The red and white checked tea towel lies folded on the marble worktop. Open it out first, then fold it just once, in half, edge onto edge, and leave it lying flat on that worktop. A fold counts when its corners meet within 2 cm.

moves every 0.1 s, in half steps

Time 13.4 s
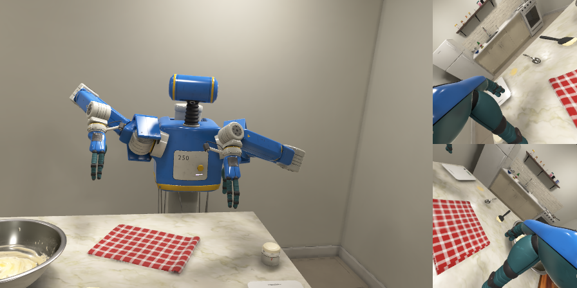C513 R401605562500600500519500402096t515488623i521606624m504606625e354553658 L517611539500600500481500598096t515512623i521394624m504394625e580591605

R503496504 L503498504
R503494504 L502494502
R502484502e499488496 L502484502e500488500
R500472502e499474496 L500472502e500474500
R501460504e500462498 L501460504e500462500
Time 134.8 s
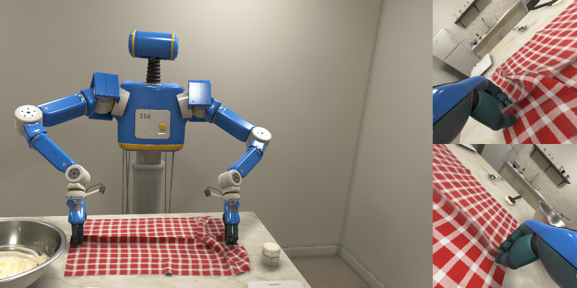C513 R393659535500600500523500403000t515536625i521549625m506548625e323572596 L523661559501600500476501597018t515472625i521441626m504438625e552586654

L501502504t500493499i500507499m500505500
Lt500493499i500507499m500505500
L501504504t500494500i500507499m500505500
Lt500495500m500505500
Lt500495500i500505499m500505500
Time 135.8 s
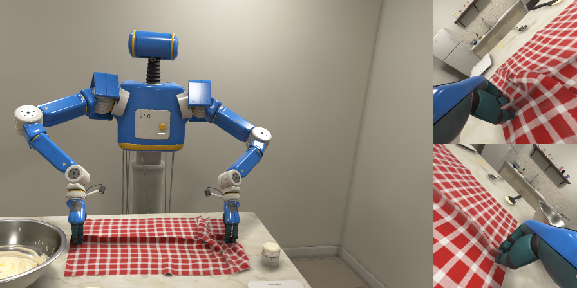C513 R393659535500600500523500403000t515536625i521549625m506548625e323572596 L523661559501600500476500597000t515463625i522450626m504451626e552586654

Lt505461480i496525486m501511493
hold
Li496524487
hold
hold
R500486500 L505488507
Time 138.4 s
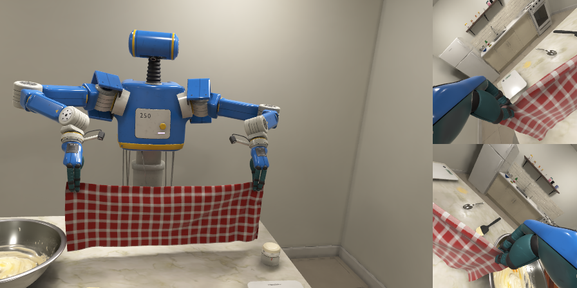C513 R398602514501600496523496403000t515536625i521549625m506548625e325546591 L542603549501600496477504597000t515461625i522451625m508451625e560557655

R502472488 L502472488
L501484496
L500490500
R499496504
hold
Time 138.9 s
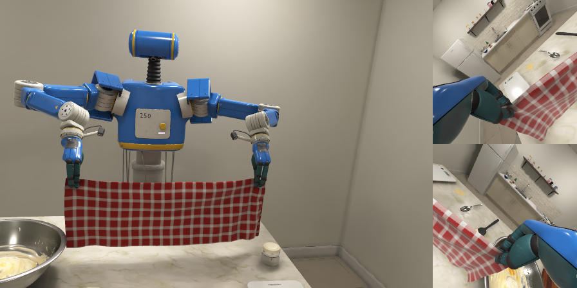C513 R399599512501600495523495403000t515536625i521549625m506548625e326545591 L543599547501600495477505597000t515461625i522451625m508451625e559556654

R498496502
hold
hold
R498498502
hold
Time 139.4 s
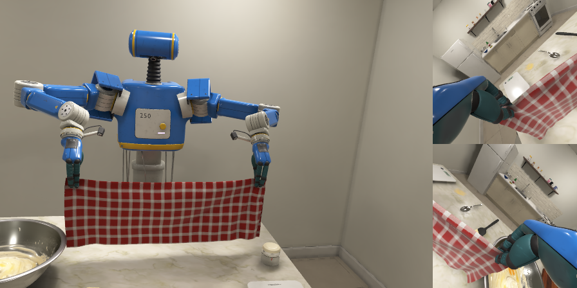C513 R399599512501600495523495403000t515536625i521549625m506548625e326545591 L542600547501600495477505597000t515461625i522451625m508451625e559556654

hold
hold
hold
hold
hold
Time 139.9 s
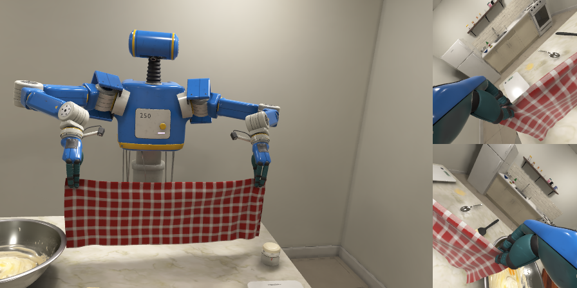C513 R399599512501600495523495403000t515536625i521549625m506548625e326545591 L542600547501600495477505597000t515461625i522451625m508451625e559556654

hold
hold
R494506513 L498506512498500500500
R490516526498500498500 L496516525
R486524539 L492524540498500500500e509498529
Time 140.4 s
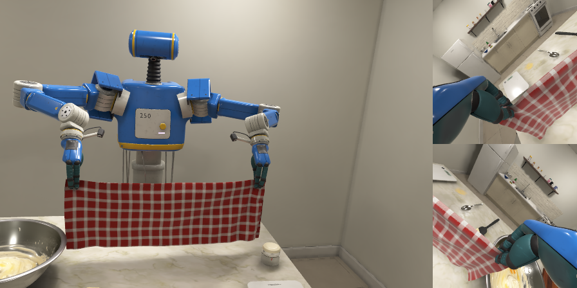C513 R398601514501600495523494403000t515536625i521549625m506548625e325545592 L542602549501600495477505597000t515461625i522451625m508451625e560556656

R485528545498498498500 L491524546e510496535
R484530549e477500522 L490526550496500499500e509494541
R486528549498500498500e477500522 L490528550
R486528549496500499500e479500522 L490528550496500501500
R484530551e476506524 L488528553496500501500
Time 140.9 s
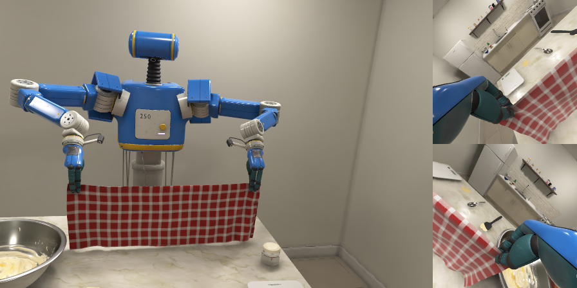C513 R395608524503600492524492403000t515536625i521549625m506548625e318546598 L540608559502600492477508597000t515461625i522451625m508451625e563555667

R485528555496500501500e478506524 L487530555
R485530555496500499500 L487532557498500498500
R485538555496500499500 L487536557496500499500
R486542553496500499500 L487540555496500499500
R486548553 L486548553496500499500
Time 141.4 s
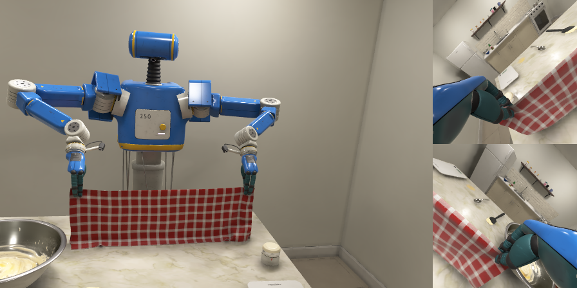C513 R391619539503599488524488404000t515536625i521549625m506548625e312548605 L536619574502599488477512597000t515461625i522451625m508451625e564553678

R486552553498500500500 L486554553496500499500
R485556555498500500500 L489556555
R485560555 L487558555
R483566559 L485566559
R483570559 L485570559
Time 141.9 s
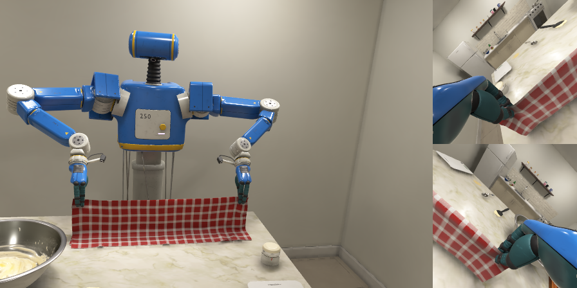C513 R388633551503599487524486404000t515536625i521549625m506548625e308555610 L533633586503599486477514596000t515461625i522451625m508451625e564556686

R485572559e496536511 L485572559
R485568555 L487566557
R488558551 L488558551
R489548544 L489546544
R490540540 L492540540e496516515
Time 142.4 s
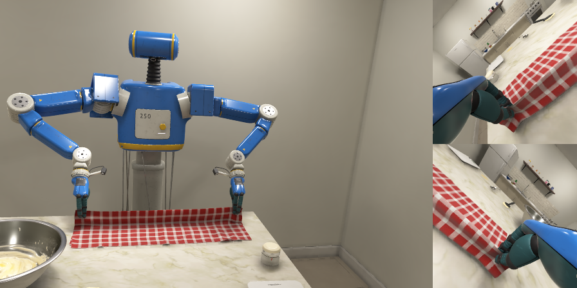C513 R385651567503599487524486404000t515536625i521549625m506548625e307564614 L530651601503599486477514596000t515461625i522451625m508451625e562564692

R490534536 L492536536
R489530530 L493530532
R492524526 L494524527
R495514517 L497514517
R498506511 L498506511
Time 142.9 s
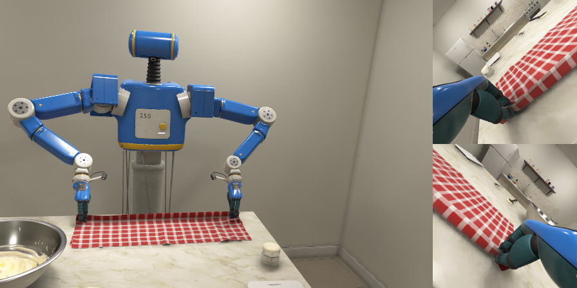C513 R383658573503599487524486404000t515536625i521549625m506548625e306569616 L528659608503599486477514596000t515461625i522451625m508451625e561568696

hold
hold
R498498500
hold
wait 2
R499482496 L503480495
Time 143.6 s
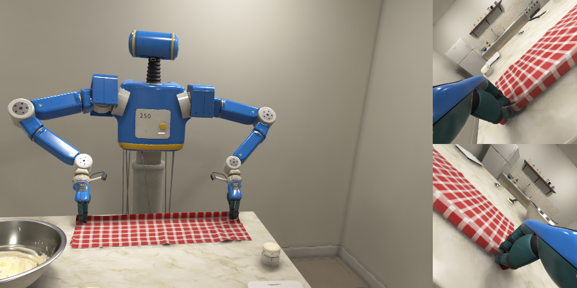C513 R383659574503599487524486404000t515536625i521549625m506548625e306569617 L528659609503599486477514596000t515461625i522451625m508451625e561568696

R502462489 L504462489
R505444479500502500500 L507446481502500500500
R506436475 L510436474
R507430468 L511428468502500500500
R508426464502500502500e504448485 L511424466502500500500
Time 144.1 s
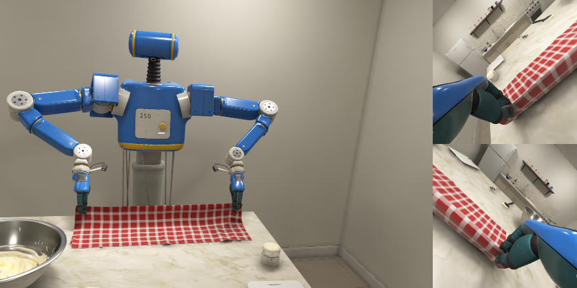C513 R384648569503599487523487404000t515536625i521549625m506548625e305560615 L530648604503599487477513596000t515461625i522451625m508451625e563558693

R509422458 L512420460502500500500
R510416452502500500500 L512416451502500500500t504463481
R513412443502500500500 L515412443504500501500
R514410437504500501500 L516410439
R515414433 L518414434502500500500
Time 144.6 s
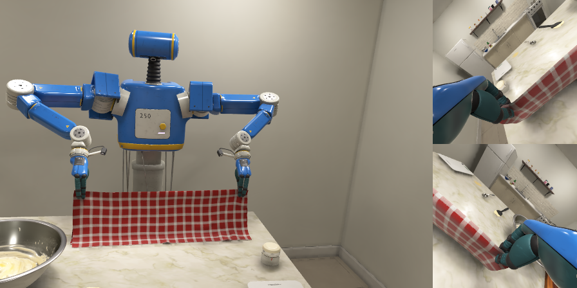C513 R387627557503599489523489403000t515536625i521549625m506548625e307549611 L533627592503599490476510597000t516461625i522451625m508450625e563548687

R515422431502500502500 L517422432502500500500
R515434433504500501500 L517434432504500501500
R515442431 L517442430504500501500
R515448431502500500500e529492465 L517448430
R515454431502500502500e532492462 L517454432502500500500
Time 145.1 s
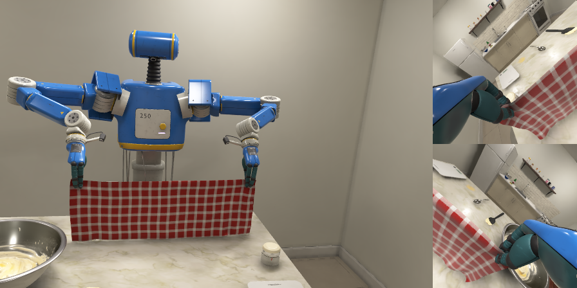C513 R391610539502600493523492403000t515536625i521549625m506548625e313544604 L537610574502600493476507597000t516461625i522450625m508450625e564551676

R515462433502500502500e534494462 L518462436502500500500e497512442
R514472439 L515472441502500500500e493512444
R513478443500500500500 L513478445
R510486450 L512486451500500500500
R510490452 L513488453
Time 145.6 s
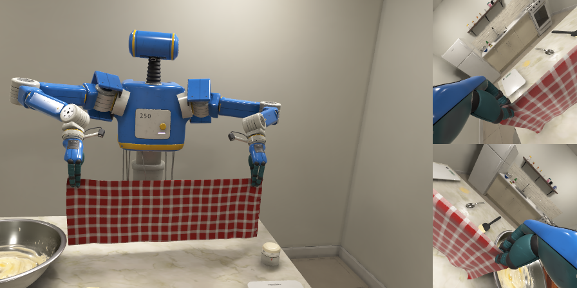C513 R396603521501600495523494403000t515536625i521549625m506548625e321544596 L541603556501600495476505597000t516461625i522450625m508450625e562555662

R509492454 L513490455
R507494458 L510492460
R507494466 L509494468
R505494479 L505494481
R500496490 L503496493
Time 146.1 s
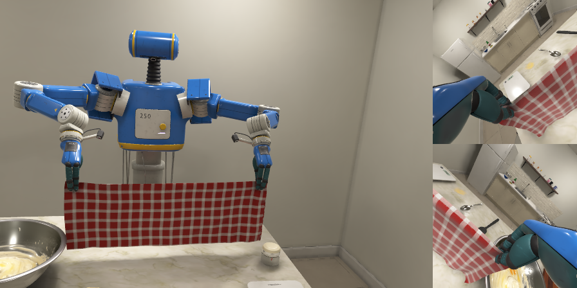C513 R398602511501600495523495403000t515536625i521549625m506548625e326546591 L544602546501600495476505597000t516461625i522450625m508450625e559557654

L502496500
R498498502
hold
R498498500500500500500
hold
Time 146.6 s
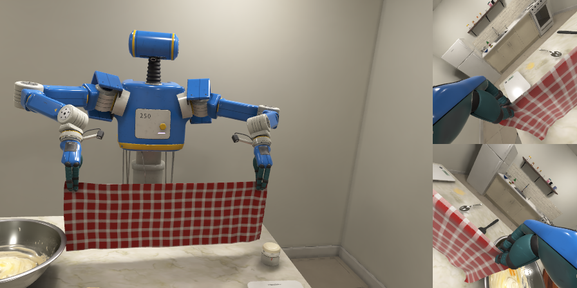C513 R398601511501600494523494403000t515536625i521549625m506548625e327546590 L544601545501600495476505597000t516461625i522450625m508450625e559558653

hold
L499496504
hold
hold
hold
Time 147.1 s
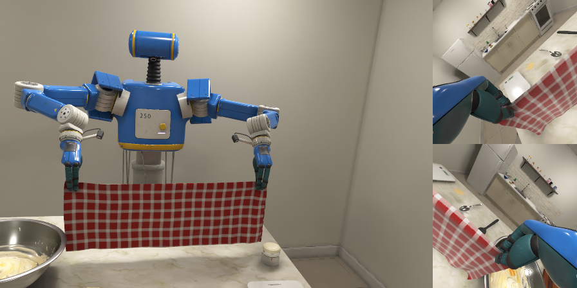C513 R398601511501600494523494403000t515536625i521549625m506548625e327546590 L544601545501600495476505597000t516461625i522450625m508450625e559558653

hold
hold
hold
hold
hold
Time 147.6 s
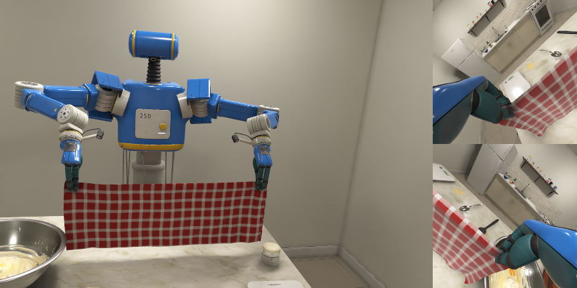C513 R398601510501600494523494403000t515536625i521549625m506548625e327546590 L544602545501600495476505597000t516461625i522450625m508450625e559558653

hold
hold
hold
hold
hold
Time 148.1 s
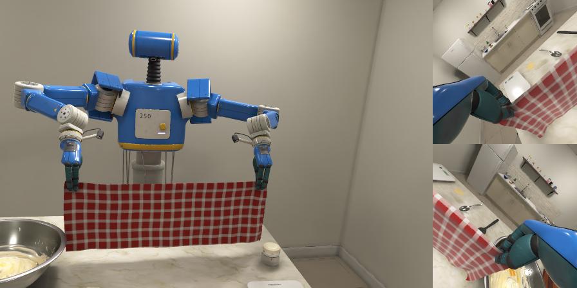C513 R398601510501600494523494403000t515536625i521549625m506548625e327546590 L544602545501600495476505597000t516461625i522450625m508450625e559558653

hold
hold
hold
hold
hold
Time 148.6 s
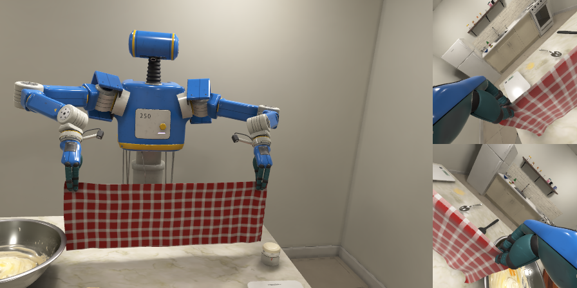C513 R398601510501600494523494403000t515536625i521549625m506548625e327546590 L544601545501600495476505597000t516461625i522450625m508450625e559558653

R497512507 L499506508
R496524513 L496516515
R493532521502500500500 L493524521
R492532526 L492526528
R489528534500500500500 L492522536
